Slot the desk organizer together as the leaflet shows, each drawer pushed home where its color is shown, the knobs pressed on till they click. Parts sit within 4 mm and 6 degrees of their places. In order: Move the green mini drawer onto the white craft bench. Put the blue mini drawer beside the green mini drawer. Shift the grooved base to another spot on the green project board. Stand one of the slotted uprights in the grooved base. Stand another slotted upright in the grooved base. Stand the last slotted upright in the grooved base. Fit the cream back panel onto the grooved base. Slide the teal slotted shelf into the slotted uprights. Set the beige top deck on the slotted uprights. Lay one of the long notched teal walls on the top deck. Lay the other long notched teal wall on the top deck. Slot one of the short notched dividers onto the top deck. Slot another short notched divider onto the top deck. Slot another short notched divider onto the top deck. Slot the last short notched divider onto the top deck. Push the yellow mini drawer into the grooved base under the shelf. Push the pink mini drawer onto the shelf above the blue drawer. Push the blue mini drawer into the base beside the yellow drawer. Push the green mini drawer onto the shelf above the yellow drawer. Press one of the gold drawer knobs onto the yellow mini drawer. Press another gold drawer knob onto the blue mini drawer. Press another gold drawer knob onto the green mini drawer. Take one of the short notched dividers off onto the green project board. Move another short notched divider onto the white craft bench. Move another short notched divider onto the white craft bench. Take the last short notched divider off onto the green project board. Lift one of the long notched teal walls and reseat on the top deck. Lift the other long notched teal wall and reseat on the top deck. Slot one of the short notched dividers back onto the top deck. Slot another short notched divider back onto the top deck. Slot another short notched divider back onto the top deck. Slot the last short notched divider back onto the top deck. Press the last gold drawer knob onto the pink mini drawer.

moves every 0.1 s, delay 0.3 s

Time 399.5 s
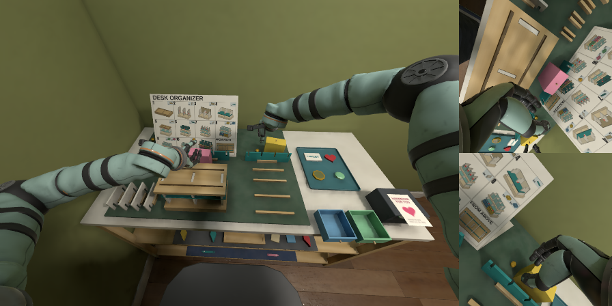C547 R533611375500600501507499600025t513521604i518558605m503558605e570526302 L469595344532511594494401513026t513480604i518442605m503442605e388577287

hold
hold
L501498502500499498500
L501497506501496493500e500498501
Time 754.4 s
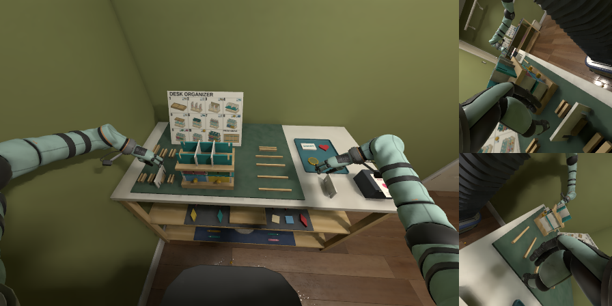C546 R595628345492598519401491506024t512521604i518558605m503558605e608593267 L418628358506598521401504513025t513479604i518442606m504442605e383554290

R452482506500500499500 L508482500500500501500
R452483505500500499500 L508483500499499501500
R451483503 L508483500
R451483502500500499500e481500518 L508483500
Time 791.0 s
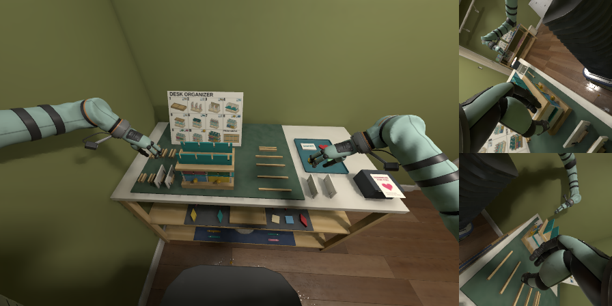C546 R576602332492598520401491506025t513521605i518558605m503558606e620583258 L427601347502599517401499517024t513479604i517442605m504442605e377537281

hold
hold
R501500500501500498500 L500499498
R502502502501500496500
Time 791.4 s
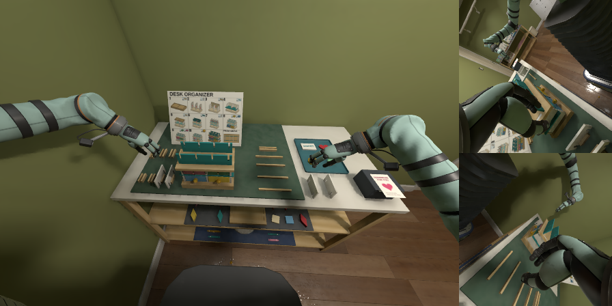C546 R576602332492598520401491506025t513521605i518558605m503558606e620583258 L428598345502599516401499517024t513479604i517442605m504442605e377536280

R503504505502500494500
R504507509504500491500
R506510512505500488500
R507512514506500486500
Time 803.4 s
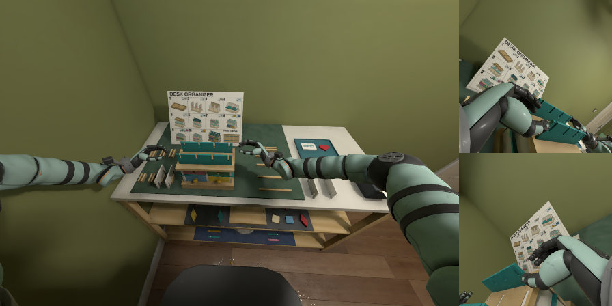C546 R512613366400501506506499600025t513521605i518558605m503558606e589568297 L434608354600501494494501400025t513479604i517442605m504442605e382553289

R491501501 L514509498
R491501501 L513508497
R490501500 L513505497
R490500499 L514502498
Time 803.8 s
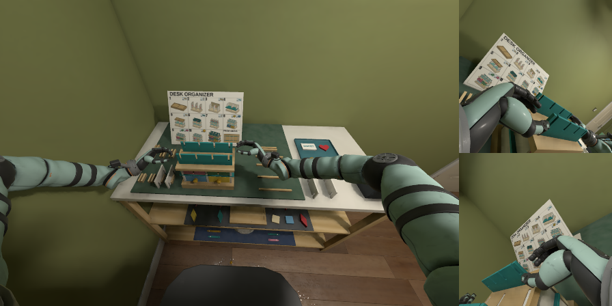C546 R509614367400500506506499600025t513521605i518558605m503558606e586570298 L438612354600501494494501400025t513479604i517442605m504442605e384556290

R490499499 L514501499
R490498499 L513500499
R489498499 L512499498
R489499499 L512499498
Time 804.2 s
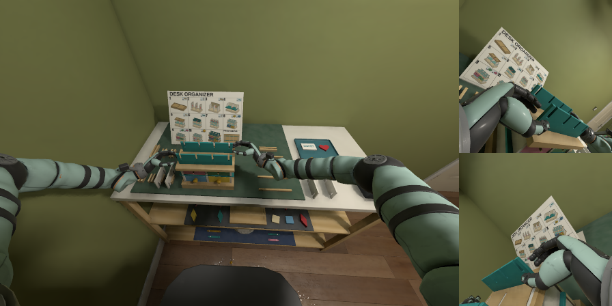C546 R505616367400500506506499600025t513521605i518558605m503558606e583572299 L444615353600500494494501400025t513479604i517442605m504442605e386559292

R491499499 L510499499
R494499499 L508498499
R496499499 L506498499
R498498499
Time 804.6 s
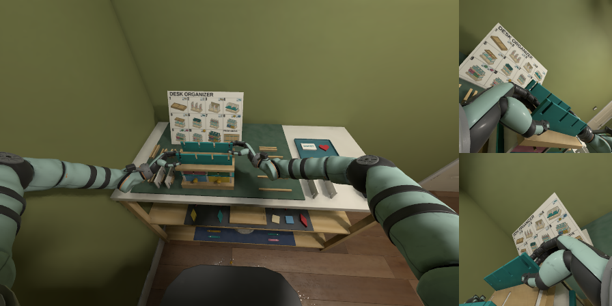C546 R500616368400500506506499600025t513521605i518558605m503558606e580573299 L449616353600501494494501400025t513479604i517442605m504442605e387559293

R500498499 L502498499
hold
hold
hold
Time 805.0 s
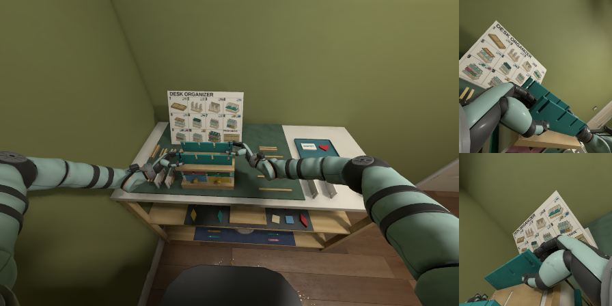C546 R497616368400500506506499600025t513521605i518558605m503558606e578574300 L451616353600501494494501400025t513479604i517442605m504442605e388560293

R500499499t500505500i500495500m500495499 L501499499t500495500i500504500m500505500
R500500499t500506500m500494499 L501500500
Rt500506500i500495500m500494500 Li500504500m500505500
Rt500505500i500495500m500495500 Lt500496500i500504500m500506500
Rt500504500i500495500m500495500 Lt500496500i500504500m500505500
Rt500504500i500495500m500495500 Lt500496500i500504500m500506499
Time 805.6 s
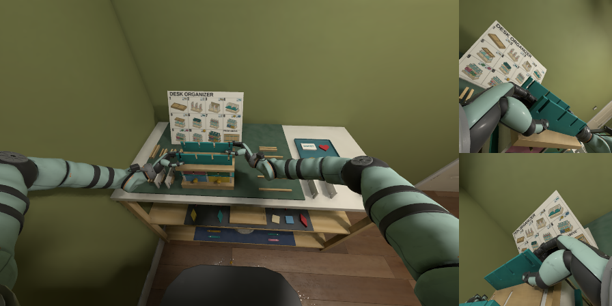C546 R497616368400500506506499600018t513524605i518555605m503554605e578574300 L452616353600501494494501400018t513476604i517445605m504446606e388560294

Rt500505500i500494500m500495500 Lt500496500i500504500m500506499
Rt500505500i499494500m500495500 Lt500496500i500504500m500505500
Rt499500500i499494500m500499500 Lt500499500i500504500m500499500
Rt500506497i499496498m501498498 Lt500501500i500505500
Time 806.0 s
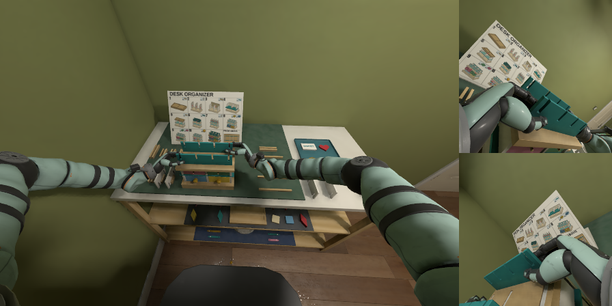C546 R497616368400500506506499600007t513529605i518549606m503548605e578574300 L452617353600501494494501400008t513472604i517449605m504452605e388560294

Rt501512495i499494496m501496497 Li500505500m500499499
Rt502517493i500493495m501495497 Lt500498500i500501500m500501500
Lt500492498i500503498m500503499
Ri500491496m500495498 Lt501486495i500507496m500505498
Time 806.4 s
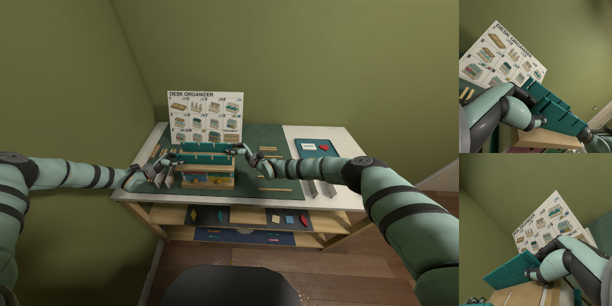C546 R497616368400500506506499600004t513530605i518546606m503546606e578574300 L452617353600501494494501400005t513470605i517453605m504453606e388560294

Rt501515495 Lt501484494i499509496m500505498
Lt501486495i499509496m500505498
hold
hold
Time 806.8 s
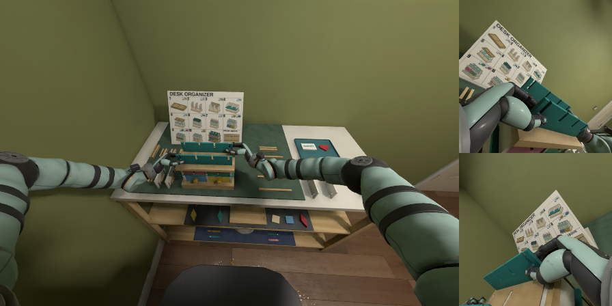C546 R497616368400500506506499600001t513532604i519546605m504546605e578574300 L452617353600501494494501400002t513469604i518455605m504454605e388560294

R501496499 L500496498
R501493498 L501493498
R501492498 L501492499
R502492499 L501492499
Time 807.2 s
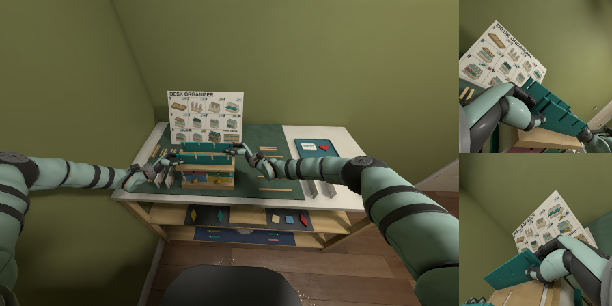C546 R497616368400500506506499600001t513532604i519546605m503546605e578574300 L452617353600501494494501400001t513469604i517455605m503454605e388560294

R501492499 L501493498
R501492498e498493503 L501493498499500499500
R501492498e499493502 L501492499
R500493499 L500492499500500500500
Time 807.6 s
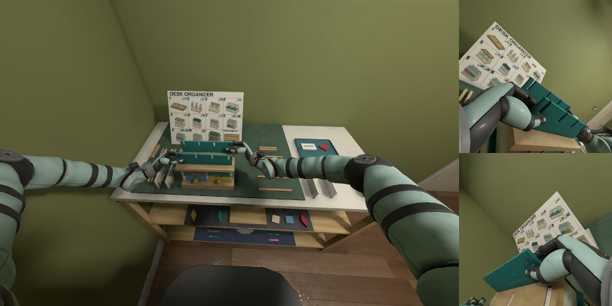C546 R497614368400500507507499600001t513532604i519546605m503546605e579572300 L452614353600501494494501400001t512469604i517455605m503454605e387558293

R500493499 L501492498
R501493498 L501493499
R501494498 L501495499
hold
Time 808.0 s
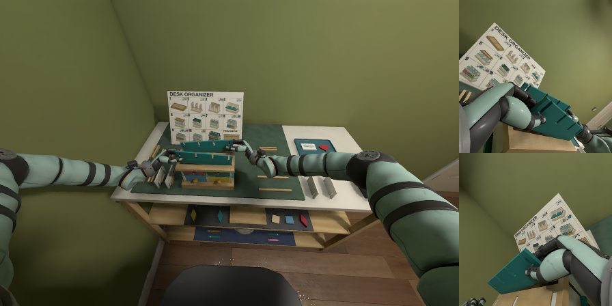C546 R497612368400500506506499600001t513532604i519546605m503546605e579570300 L452612353600500494494500400001t512469604i517455605m503454605e387556293

hold
Rt503515494
hold
hold
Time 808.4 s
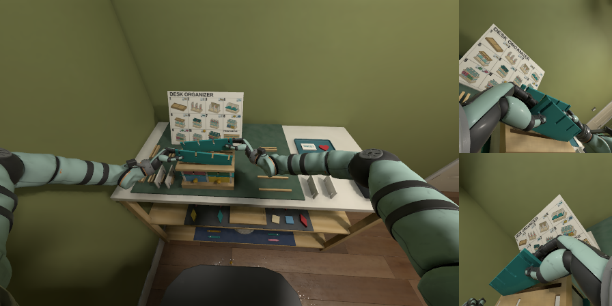C546 R497610368400500506506499600001t513532604i519546605m503546605e580569301 L452610353600500494494500400001t512469604i517455605m503454605e386555293

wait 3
L500497499
R501497499
Re501503498 L501497499
R501496498 L501496499e499503498
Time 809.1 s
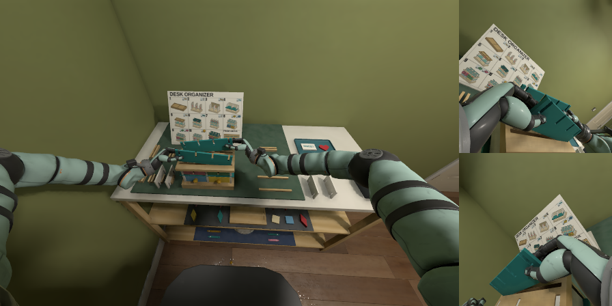C546 R497610368400500506506499600001t513532604i519546605m503546605e580569301 L452610353600500494494500400001t512469604i517455605m503454605e386555292

hold
R501496498 L500497498t502486495i500508497m501505497
L501496498
R501496499
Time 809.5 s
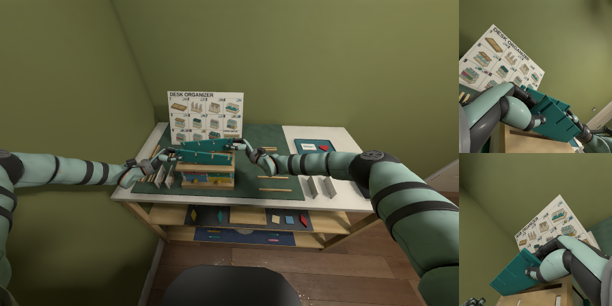C546 R497610368400500506506499600001t513532604i519546605m503546605e581570300 L452610354600500494494500400001t512469604i517455605m503454605e386556292

R501495499e499501498 L501496499e500502499
Re499502497 L501495499
R501495498 L501495498
R501496498 L501496498
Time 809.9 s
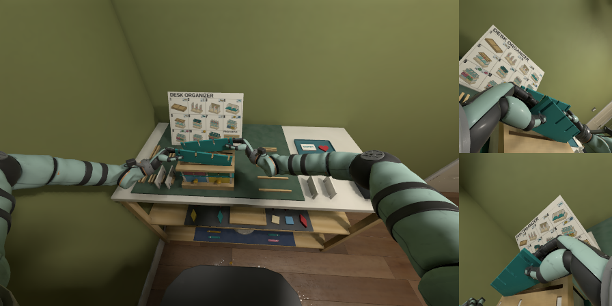C546 R497610368400500506506499600001t513532604i519546605m503546605e581569300 L451610353600500494494500400001t513469604i518455605m504454604e385556292

R501495499e498499499 L501496500e500501499
R500495499e498499498 L501496500
R500495498e498499499 L501495498
R501496498e498499499 L501495498
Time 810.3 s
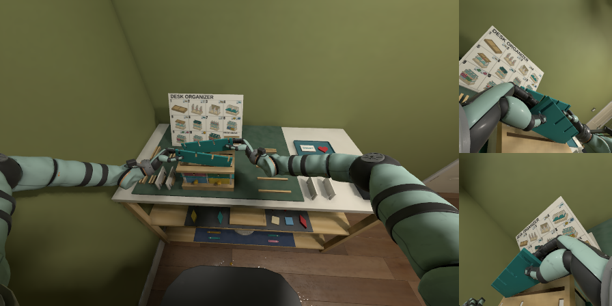C546 R497610369400500506506499600001t513532604i519546605m503546605e581571300 L451610354600500494494500400001t513469604i518455605m504454604e385556291

R501495499e498499499 L501494499
R501494499e498498499 L501494499
R501495498e499498499 L501495498e499502497
R501494498e499498499 L501495498e499502497
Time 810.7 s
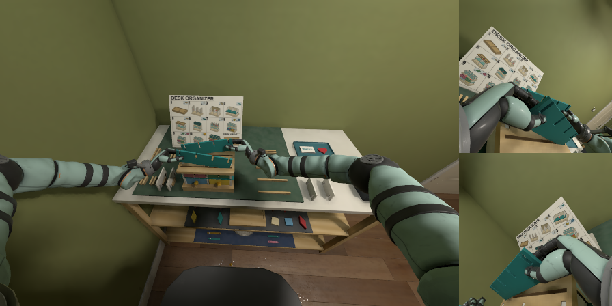C545 R497610369400500506506499600001t513532604i519546605m503546605e581572300 L452610355600500494494500400001t513469604i518455605m504454604e385558291

R501495498e498498499 L500495499
R501494499e498498499 L501494499
R501494499e498498499 L501494499
R501494498e498497499 L501494499
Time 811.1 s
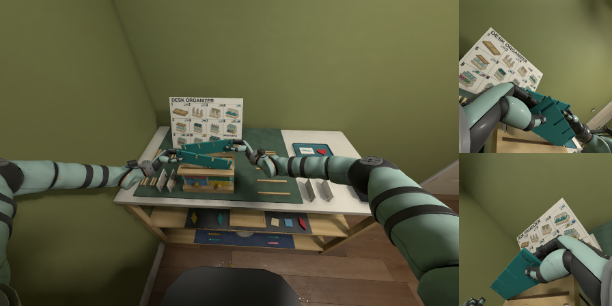C545 R497610370400500506506499600001t514532604i519546605m503546605e581573300 L452611355600500494494500400001t513469604i518455605m504455604e384559291

R501494498e498497499 L501494499
R501493498e498497499 L501494498e499500497
R501493499 L501493498
R500494499e498497500 L500493499t503486494i499509496m500504498e500499499
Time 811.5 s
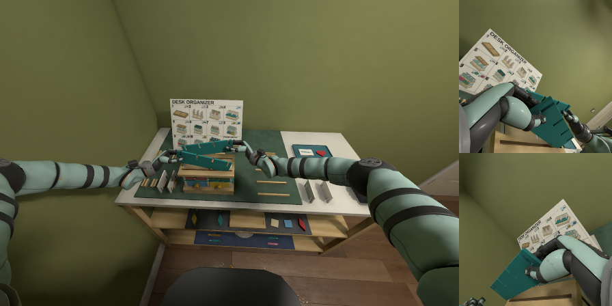C545 R498611371400500506506499600001t514532604i519546605m503546605e581573300 L452611356600500494494500400001t513469604i518455605m504455604e385559291

R500494498e498497499 L501494499e501498500
R501493499e498496499 L501493499
R502493499e498496499 L501493499e501498499
R501493498e498497499 L501493498e501498499
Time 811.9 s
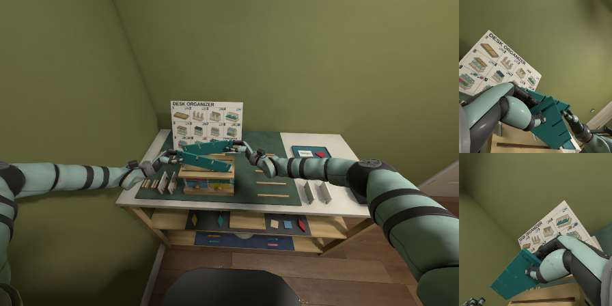C545 R497611371400500506506499600001t514532604i519546605m503546605e581574300 L452611357600500494494500400001t513469604i518455605m504455604e384560291

R501493498e498496499 L501493498
R501494498e498497499 L501493499
R500493498e498497499 L501493499
R500492499e498496499 L501493499
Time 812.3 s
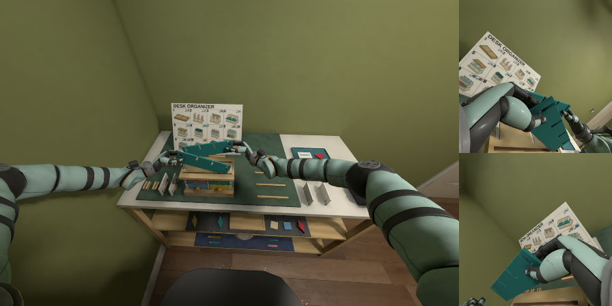C544 R498611372400500506506499600001t514532604i519546605m503546605e581574300 L452611357600500494494500400001t513469604i518455605m504455604e384561291

R501493499e498496499 L501493498
R501493498e498496499 L501493498
R501493498e498495499 L501493499e500500498
R501493498e498495500 L501493499
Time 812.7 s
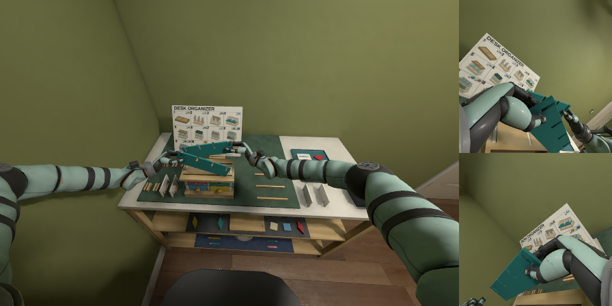C544 R498611373400500506506499600001t514532604i519546605m503546605e581575300 L452611358600500494494500400001t514469604i518455605m504455604e384561291

R500493498e498496500 L501493499e500498499
R501492499e498496499 L501492499e501497499
R501492499e498496499 L501492499e501496499
R501493498e498495499 L501492498e501496500
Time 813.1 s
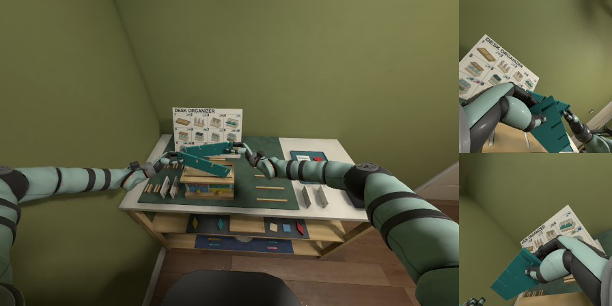C544 R498611373400500506506499600001t514532604i519546605m503546605e581576301 L452612359600500494494500400001t514468604i518455605m504455604e384563291

R501494498e498496500 L501493498e501497500
R501492498e498495500 L501493499e501497500
R501492498e498496499 L501493499e501497500
R501492499e498496499 L501493498e501497500
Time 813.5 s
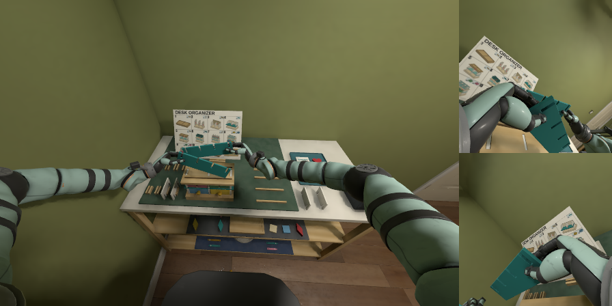C544 R498612374400500506506499600001t514532604i519546605m503546605e580576301 L452612359600500494494500400001t514468604i518455605m504455604e384563291

R501493499e497496500 L501493498e501497500
R501494498e498496500 L501493499e501497500
R501493498e498496500 L501492499e501497500
R501493498e498496500 L501493499e501497500
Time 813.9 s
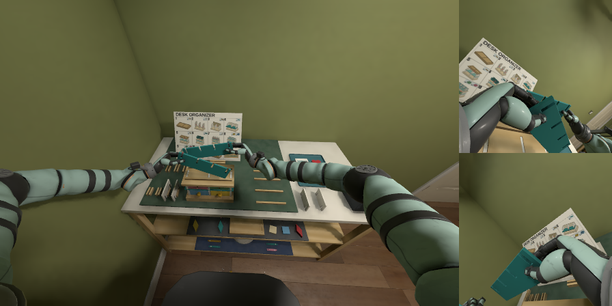C543 R498612374400500506506499600001t514532604i519546605m503546605e580577301 L452612360600500494494500400001t514468604i518455605m504455604e384564291

R501493499e498496500 L501493499e501497500
R501493499e498496500 L501493498e501497500
R501493498e498496500 L501493498e501496500
R501493498e498496500 L501493499e501497500
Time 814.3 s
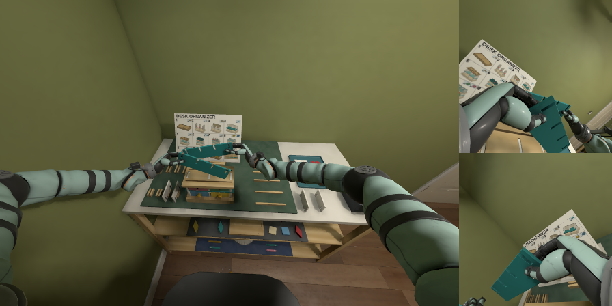C543 R498612375400500506506499600001t514532604i519546605m503546605e580577301 L452612360600500494494500400001t514468604i518455605m504455604e384565291

R501493498e498496500 L501494499e501497500
R501493499e498496500 L501493498e501497500
R501493499e498496500 L501493499e501497500
R501494498e498496500 L501493499e501497501
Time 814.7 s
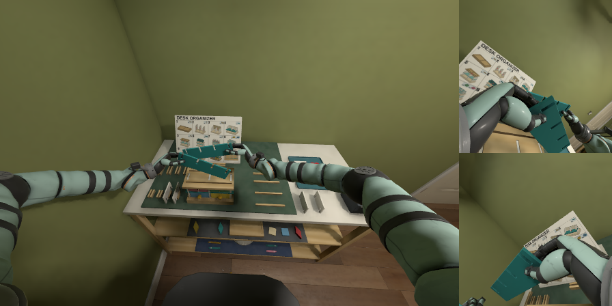C543 R498612375400500506506499600001t514532604i519546605m503546605e580577301 L452612360600500494494500400001t514468604i518455605m504455604e383565291

R501494498e498496500 L501493498e501497500
R501493498e498497500 L501494498e501497500
R501493498e499497500 L501494499t501486495m500504499
R501494498e498497500 L501494499
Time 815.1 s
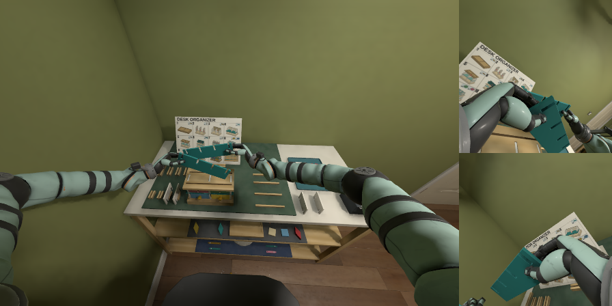C543 R498612375400500506506499600001t514532604i519546605m503546605e580578301 L452612361600500494494500400001t514468604i518455605m504455604e383566291

R501494499 L501494499
R501493499 L501494499
R500494498e498497500 L501494498e500499499
R501494498e498496500 L501493498
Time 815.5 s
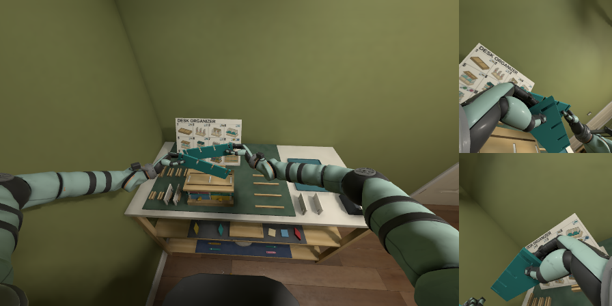C543 R498612375400500506506499600001t514532604i519546605m503546605e580578301 L452612361600500494494500400001t513468604i518455605m504454605e383566291

R501494498e498496500 L501494499
R501495498i498489496e498498500 L502496498
R501494499e498498500 L501495499
R501495499 L501494499
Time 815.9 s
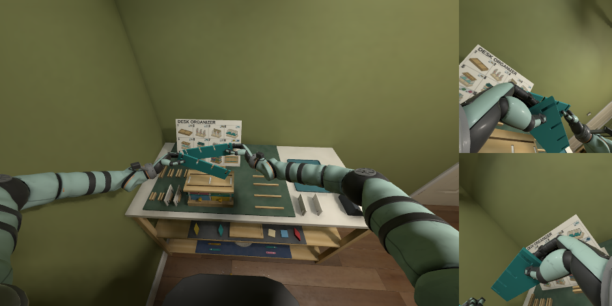C543 R498612375400500506506499600001t514532604i519546605m503546605e580578301 L452612361600500494494500400001t513468604i518455605m504454605e383566290

R501496498 L501495498
R501495498e499498500 L501495499e500501499
R501494498e498497500 L501495499e501501499
R501495498 L501495498e501499500
